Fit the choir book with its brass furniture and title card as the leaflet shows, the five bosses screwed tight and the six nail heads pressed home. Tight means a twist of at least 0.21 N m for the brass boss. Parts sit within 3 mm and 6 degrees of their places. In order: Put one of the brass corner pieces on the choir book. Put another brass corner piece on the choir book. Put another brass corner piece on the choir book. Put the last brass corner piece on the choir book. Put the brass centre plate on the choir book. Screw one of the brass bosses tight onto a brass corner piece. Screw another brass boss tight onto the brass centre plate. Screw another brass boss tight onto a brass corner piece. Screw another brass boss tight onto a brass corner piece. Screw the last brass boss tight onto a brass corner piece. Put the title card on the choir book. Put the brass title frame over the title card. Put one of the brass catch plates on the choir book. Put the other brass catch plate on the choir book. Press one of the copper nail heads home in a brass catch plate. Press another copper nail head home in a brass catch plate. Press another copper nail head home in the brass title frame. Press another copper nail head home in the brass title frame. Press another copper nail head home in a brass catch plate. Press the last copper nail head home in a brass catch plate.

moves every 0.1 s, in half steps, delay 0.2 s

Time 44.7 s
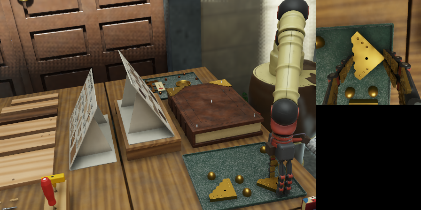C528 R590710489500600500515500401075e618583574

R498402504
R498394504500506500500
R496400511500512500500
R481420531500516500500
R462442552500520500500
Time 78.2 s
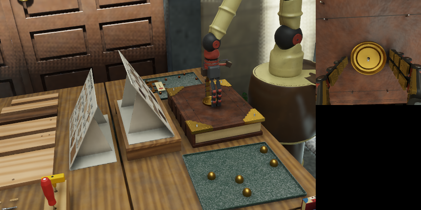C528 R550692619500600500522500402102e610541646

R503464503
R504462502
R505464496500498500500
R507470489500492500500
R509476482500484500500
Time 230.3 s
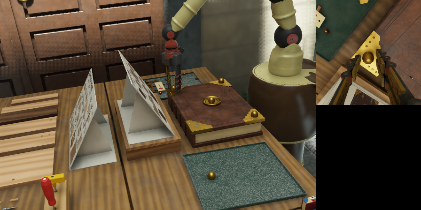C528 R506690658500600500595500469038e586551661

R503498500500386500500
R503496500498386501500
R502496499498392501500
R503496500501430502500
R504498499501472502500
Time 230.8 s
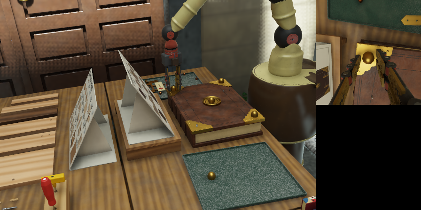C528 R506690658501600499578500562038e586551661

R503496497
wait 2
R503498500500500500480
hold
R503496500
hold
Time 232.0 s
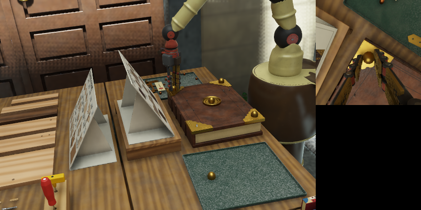C528 R506690658500600500570500572028e586551661

R503498500500566500500
R504498499500600500500
R504498499500612500500
R504498499500614500500
R504498499500616500500
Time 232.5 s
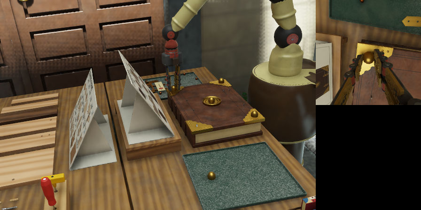C528 R506690658500600500598500521028e586551661

R504498499500616500500
R504498499500614500500
R506498498500614500500
R505498496500614500500
R505498496498614501500
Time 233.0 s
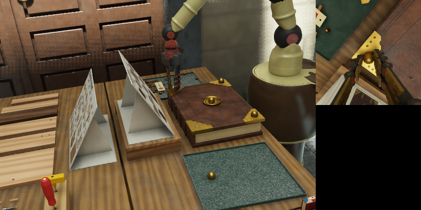C528 R506690658500600500570500428028e586551661

R505498496498614501500
R505498496498614501500
R506498498499616498500
R504496499499616498500
R503498497497614500500
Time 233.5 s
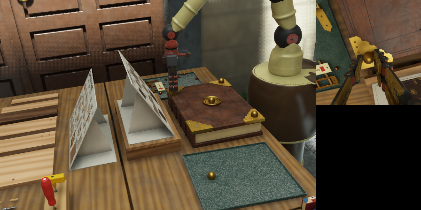C528 R506690658499600501476500403028e586551661

R503498497498614501500
R503498497498614501500
R503498497498614501500
R503498497498614501500
R502498496498616501500
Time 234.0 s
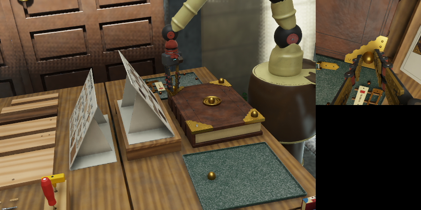C528 R506690658500600501405500468028e586551661

R503498497498616501500
R503498497498614501500
R503498497501614502500
R503498497501614502500
R502498499500614500500
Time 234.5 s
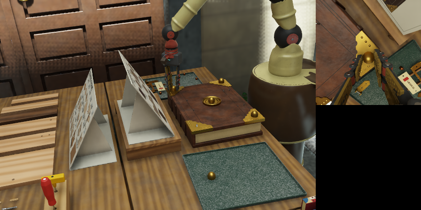C528 R507690658500600500429500571028e586551661

R502498499500590500500
R503498500500548500500
hold
hold
hold
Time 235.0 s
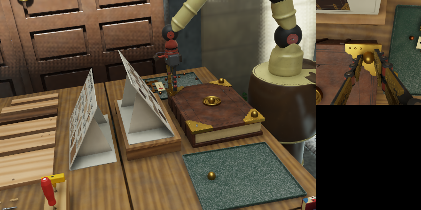C528 R507690658501600500473500596028e586551661

hold
R503498500501500502515
R503498500501500502510
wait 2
R502496499500500500500
hold
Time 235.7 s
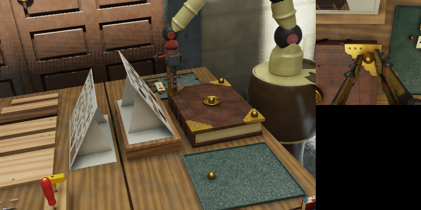C528 R507690658500600500473500596036e586551661

R502496499500492500500
R503496500500456500500
R503496500500414500500
R502496499500390500500
R502496499500386500500
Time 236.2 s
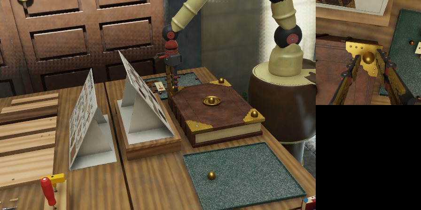C528 R507690658500600500446500584038e586551661

R502496499500386500500
R503496500500386500500
R504498499498386501500
R504498499498386501500
R503498500500386500500
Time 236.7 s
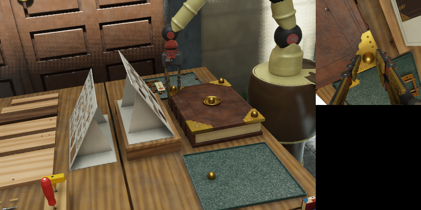C528 R507690658500600500401500490038e586551661

R500496500501386502500
R502496499500386500500
R503496500500386500500
R503496500500386500500
R503496500500386500500
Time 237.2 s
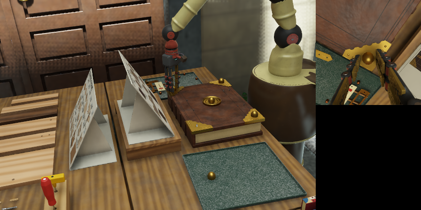C528 R506690658500600500447500415038e586552661

R503496500500386500500
R503496500500384500500
R502496499500384500500
R502496499501386502500
R502496499501386502500
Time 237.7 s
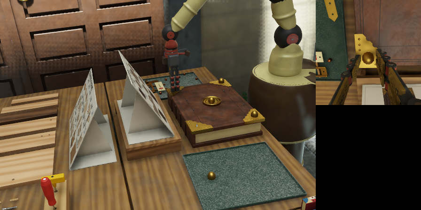C528 R506690658500600500544499410038e586552661

R503496500500386500500
R503496500500386500500
R503498500500386500500
R504498499500386500500
R504496499500386500500
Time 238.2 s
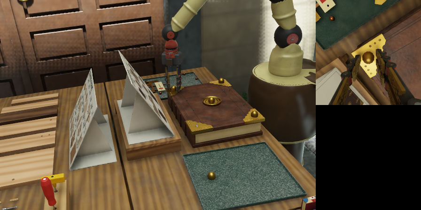C528 R506690658500600500599500488038e586551661

R503496500500386500500
R503496500500392500500
R502498499500430500500
hold
R502496499498496501500
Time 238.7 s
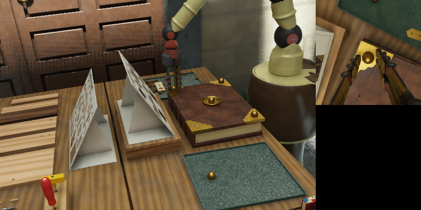C528 R506690658501600500570499572038e586552661

R503496500
hold
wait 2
R502496499500500500480
hold
R503496500
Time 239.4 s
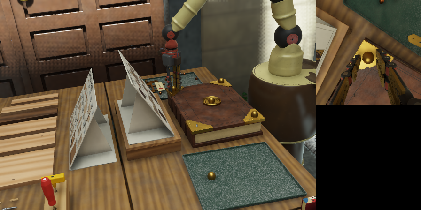C528 R506690658500600499570500572038e586551661

hold
hold
hold
hold
hold
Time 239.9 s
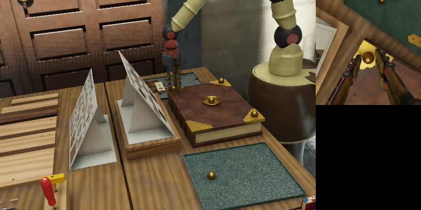C528 R506690658500600499570500572029e586551661

hold
hold
R504496499500508500500
R504496499502544499500
R504496499502586499500
